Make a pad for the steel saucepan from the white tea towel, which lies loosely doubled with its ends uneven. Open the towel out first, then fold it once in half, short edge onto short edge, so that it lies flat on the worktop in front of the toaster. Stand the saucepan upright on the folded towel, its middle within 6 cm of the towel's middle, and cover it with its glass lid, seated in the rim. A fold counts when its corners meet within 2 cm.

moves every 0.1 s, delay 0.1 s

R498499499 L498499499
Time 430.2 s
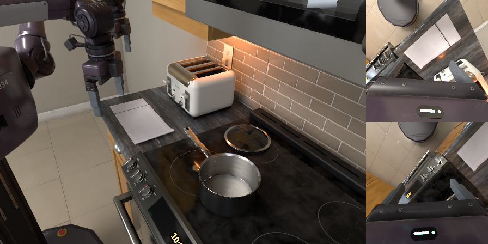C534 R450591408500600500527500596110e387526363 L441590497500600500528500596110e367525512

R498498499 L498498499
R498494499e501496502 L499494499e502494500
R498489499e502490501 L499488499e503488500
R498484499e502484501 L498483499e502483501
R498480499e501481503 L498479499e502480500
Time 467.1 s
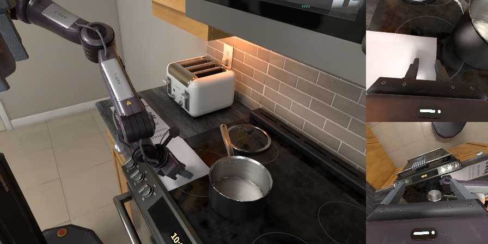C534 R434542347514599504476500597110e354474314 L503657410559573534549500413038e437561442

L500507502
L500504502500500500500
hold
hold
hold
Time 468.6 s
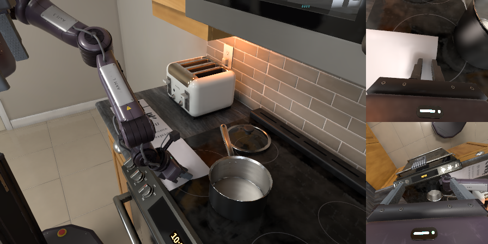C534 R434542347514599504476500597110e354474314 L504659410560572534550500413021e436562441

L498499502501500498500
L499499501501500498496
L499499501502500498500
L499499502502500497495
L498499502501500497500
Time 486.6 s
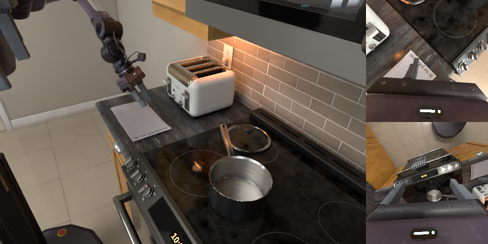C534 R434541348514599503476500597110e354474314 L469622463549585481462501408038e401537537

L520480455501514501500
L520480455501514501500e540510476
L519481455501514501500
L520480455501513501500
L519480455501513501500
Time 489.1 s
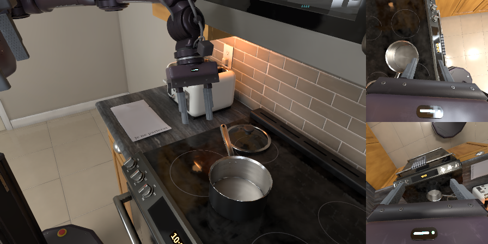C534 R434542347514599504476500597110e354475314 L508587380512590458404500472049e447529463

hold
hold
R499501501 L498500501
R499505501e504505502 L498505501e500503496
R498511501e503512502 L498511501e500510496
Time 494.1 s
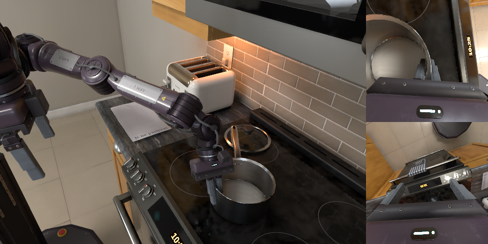C534 R434583347514599504476500597110e354516314 L523652375515590459404503472009e439581433

L492497503
L492487503e506488510
L492476503e507480512
L496467504e504479507
L498462503e500481501
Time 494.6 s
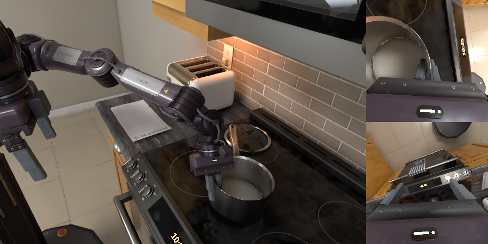C534 R435583347514599504476500597110e354516314 L522644375510590457404498473008e441573438

L497467503
L497477502
L498489503
L498496502
hold
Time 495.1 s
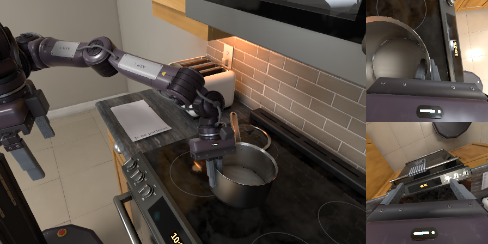C534 R434583347514599504476500597110e354516314 L522635375511590457404498473008e441568439

hold
L497497503501500497500
hold
L491499510501499498500
L483500518502499498500
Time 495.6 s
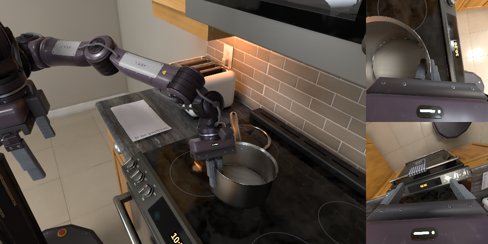C534 R434583347514599504476500597110e353516314 L520636376512590458404500472008e443567443

L477497524
L470496529501500498500e509502558
L466497533501499497500e505510560
L463497536501500497500e499508558
L460498537501500498500e493503555
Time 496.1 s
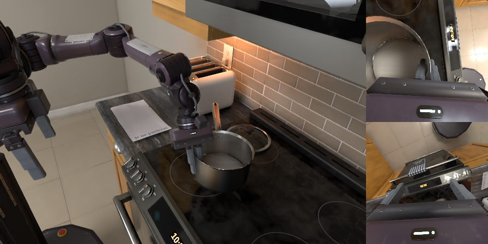C534 R434583348514599504476500597110e353516314 L506635392517590459405504470008e446567478

L459500538501500498500e489504550
L460500538502500498500e485502548
L460500539502499498500e482501544
L461501539e479505543
L463501540501500499500e476510542
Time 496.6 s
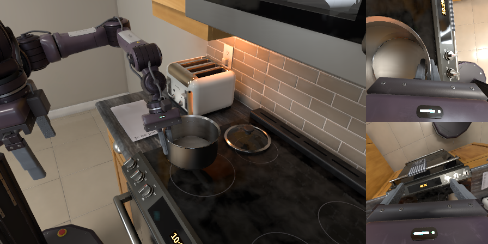C534 R434583348514599504476500597110e354516314 L485635413520589460406507468008e436569506

L464502541502500499500e473507540
L465503543502500499500e469504537
L466503543e464505538
L468504544501500499500e459506536
L469504544
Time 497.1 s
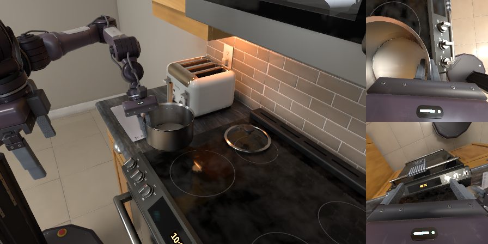C534 R434583348514599504476500597110e354516314 L467637436522589461406509467008e416572529

L470504545
L470505545
L470505545
L471504545
L473504543
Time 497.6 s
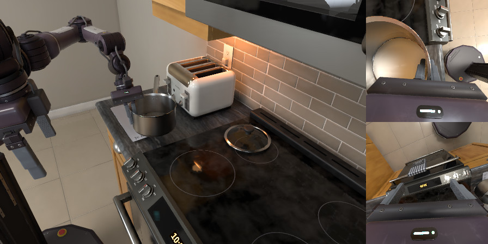C534 R434583348514599503476500597110e354516315 L451640461521589461406508468008e385576542

L475505541
L476506539e450504500
L477507538e454505497
L478508537e458503495
L479509537e462500493
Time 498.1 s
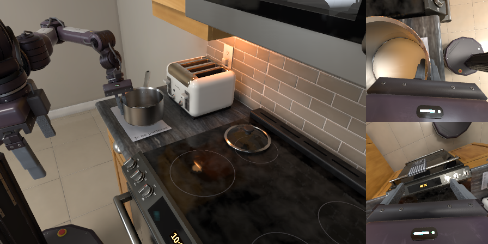C534 R434583348514599503476500597110e354516315 L439645483521589461406508468008e357578541

L482509530
L486510522
L492512512
L497514505
L499512501
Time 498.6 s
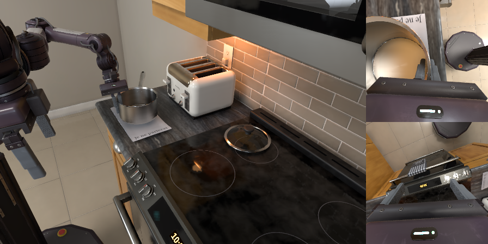C534 R434583348514599503476500597110e354516314 L433652494521590461406508468008e348577539

L499508500
L498503500
hold
hold
hold
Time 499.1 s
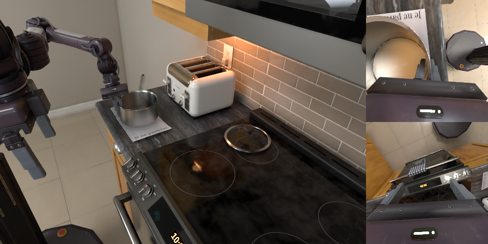C534 R434583348514599503476500597110e354516314 L433655494521590461406508468009e347577539

L499500500501500500540
L499500500501500500540
L499500500501500500540
L499500499501500500540
L499500500501500499540
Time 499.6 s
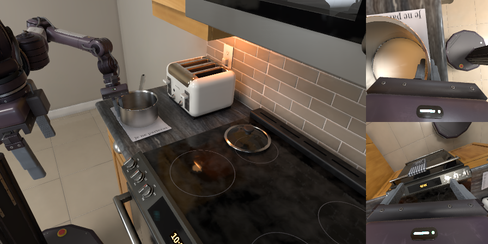C534 R434583348514599503476500597110e354516315 L433655494521590461406508468018e348576539

L499500499500500499532
L498499499
hold
L498497500
L496488504e495504499
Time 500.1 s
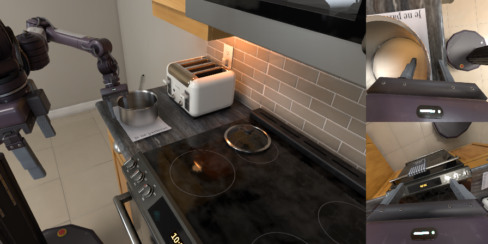C534 R434583348514599503476500597110e354516315 L433655494521590461406508468050e347576539

L493475510
L492462514e486492495
L493456515500499500500e488476495
L509462500498493500500e503479500
L528473482495488499500
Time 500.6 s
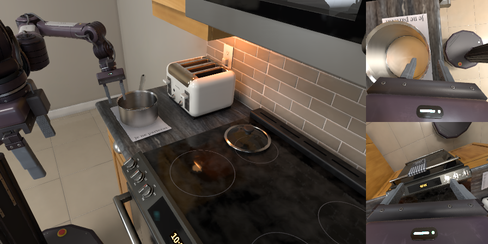C534 R434583348514599503476500597110e354516315 L432637499524589461408509463050e342571536

L541484471494485498500
L544490468494484498500
L544492467494484498500
L543491467495484498500
L543491467495484498500e550506507
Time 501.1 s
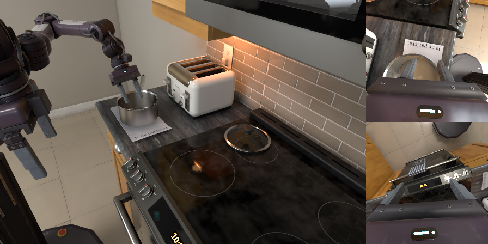C534 R435583348514599503476500597110e354516315 L456631482537584461422505437050e363573542

L544492468495484497500
L546494471495484497500
L547497474495484497503
L549499478496484496500
L551500482497485496505
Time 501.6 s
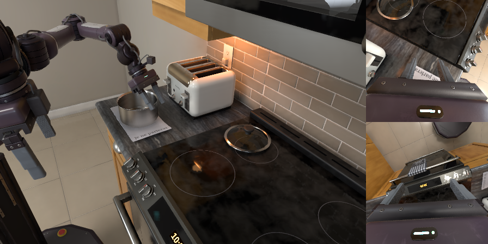C534 R434583348514599503476500597110e354516315 L482629467552579467445502417053e391574541

L552502486497485496500
L552503490498485495504
L552505494499486495500e541503481
L553506496499486494503e538501478
L554507497499486494500e537503476
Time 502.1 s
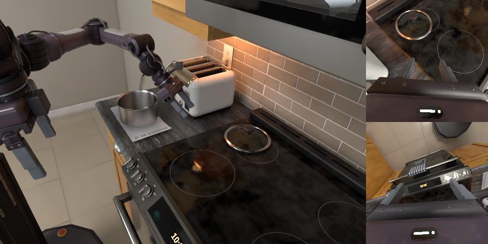C534 R434583348514599503476500597110e354516315 L512631462565573480469501405062e414576530

L553508498499487495503e535508472
L553508498500487495500e535509469
L552507498500486495503e534508466
L552507498499486495500e532508463
L550507498499487495500e530507459
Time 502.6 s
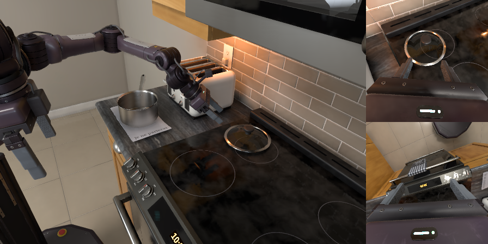C534 R434583348514599503476500597110e354516314 L542636460574567495494500400068e432580513

L541506499500489495500
L531503500500492496500
L516501501500495498500
L504500502501498499500
hold
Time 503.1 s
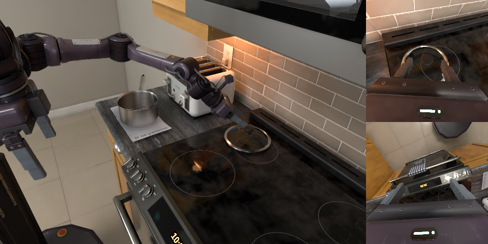C534 R434583348514599503476500597110e354516314 L556638460577563505507499400068e440582500

hold
L506509500
L513520499
L516523498
L515520499
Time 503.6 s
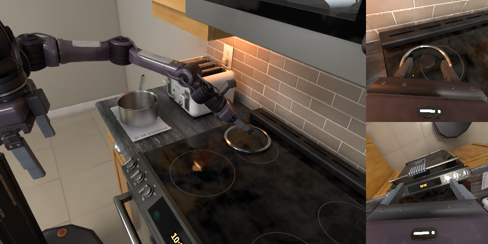C534 R434583348514599503476500597110e354516315 L561645460577563505507500400068e442585494

L513517501
L510513501
L505507501
hold
hold
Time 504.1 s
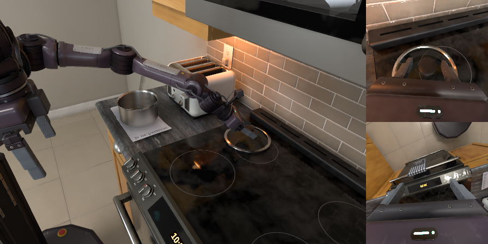C534 R434583348514599503476500597110e354516314 L566652460577563505507500400068e444588486

L498498500500500500460
L498499500500500500460
L498499500500500499460
hold
L498498500500500500500
L498498499500500500460
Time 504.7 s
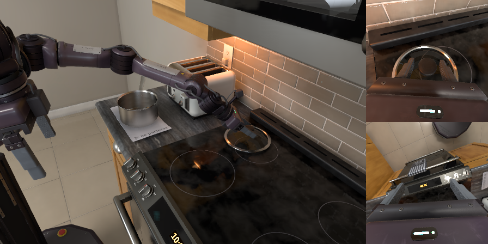C534 R434583348514599503476500597110e354516314 L567652460578563505507500400046e444588486

L498499500500500500460
L498499500500500500490
L498499500500500500490
L498499500500500500490
L497498500
L495489499
L492478498
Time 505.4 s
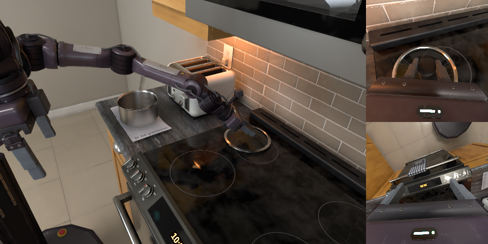C534 R435583348514599504476500597110e354516314 L566651460578563505507500400040e444588488

L487469497499500500500
L481470496
L481474496
L484480496
L490489498
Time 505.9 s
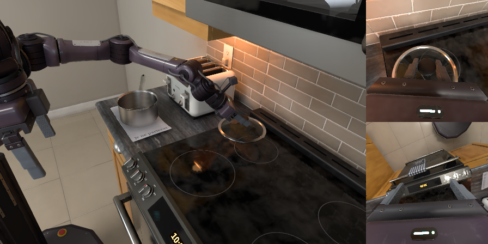C534 R434583348514599503476500597110e354516314 L558637458578563505507500400040e441582498

L496496499
hold
hold
hold
hold
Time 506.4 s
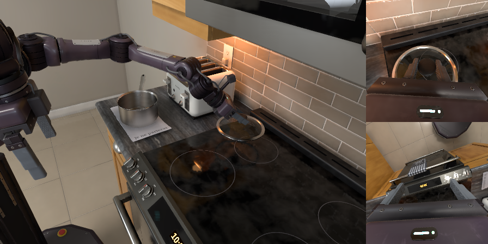C534 R435583348514599503476500597110e354516314 L558637458577563505507499400040e441582498

L497496499
L497496498
hold
hold
hold
L485494497500503500500
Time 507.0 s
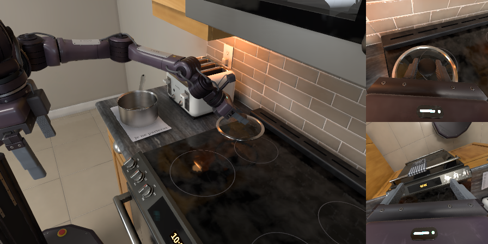C534 R434583348514599503476500597110e354516314 L557636458577563505507499400040e441582499

L470491495500505500500
L458488496500507499500
L452486494500510499500
L449486493500511500500
L449487493500510501500
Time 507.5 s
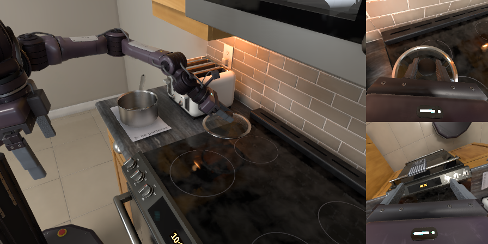C534 R434583348514599503476500597110e354516314 L539631455578562495494499400040e430580516

L449488494500510500500
L449487495500511500500
L448488499500512500500
L448489503500513500500
L448491509500514500500
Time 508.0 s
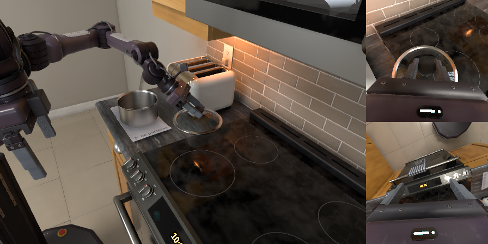C534 R434583348514599504476500597110e354516315 L511625454575563479473500404040e412577532

L449491514500515500500
L452493519501516500500
L454495524501516500500e440493518
L457497528500516500500e438496512
L460498531499517500500e441497505
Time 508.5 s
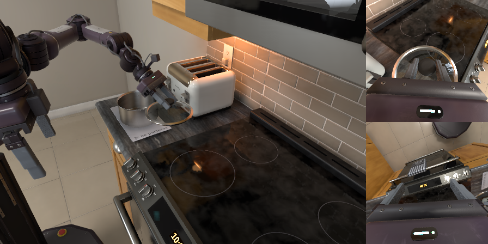C534 R434583348514599503476500597110e354516315 L485622464566563459447500415040e379574543

L462500535500517500500e446495500
L463501536500516500500e452494497
L465500535500516500500e461494496
L467500533500515499500e469493494
L472501529500511499500e477494494
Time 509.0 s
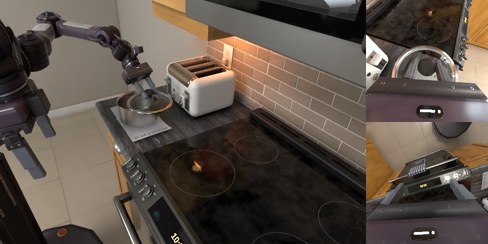C534 R434583348514599503476500597110e354516315 L466623483551563441424500435040e355570541

L477502526500508500500
L480502525500505500500
L481503526500503500500
L483503524500502500500
L486503519
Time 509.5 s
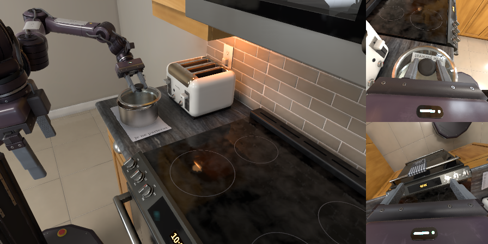C534 R434583348514599503476500597110e354516315 L455625497544562435417500444040e346567538

L492502511
hold
hold
hold
hold
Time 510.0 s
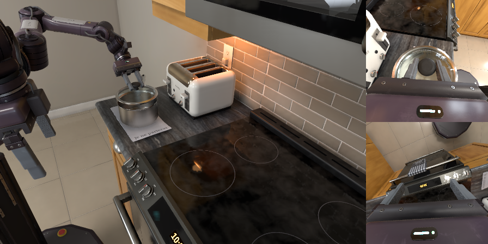C534 R434583348514599503476500597110e354516315 L453626502544562435417500444040e345566537

hold
hold
hold
L499499499
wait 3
L498504499
L498510499
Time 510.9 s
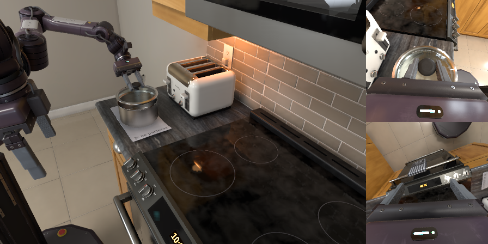C534 R434583348514599503476500597110e354516315 L453626501544562435417500444040e345566537

L498510499
L498507500e503504501
L498506500
L499505499
L498503499
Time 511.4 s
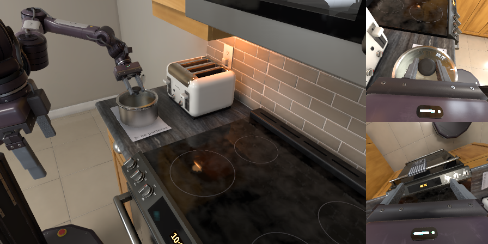C534 R434583348514599503476500597110e354516315 L453632501544562435417500444040e346567538

hold
hold
hold
hold
L499499499501500501510
L499499499501500501504
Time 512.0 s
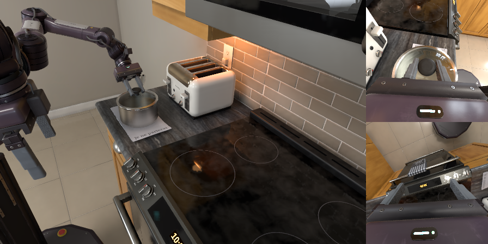C534 R434583348514599503476500597110e354516315 L452632501544562435417500444040e347567538

L498498499500500500526
hold
L498497500500500500525
L498494501
L496490503
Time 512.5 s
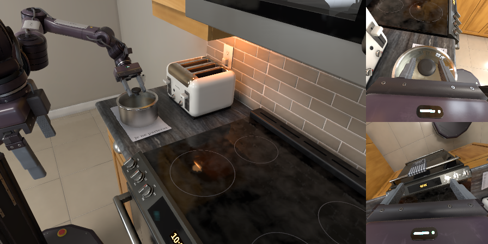C534 R434583348514599503476500597110e354516315 L452631502544563435417500444068e346567538

L493480508
L490469513
L487461517e488492493
L485459518e490491492
L488464516e492490494
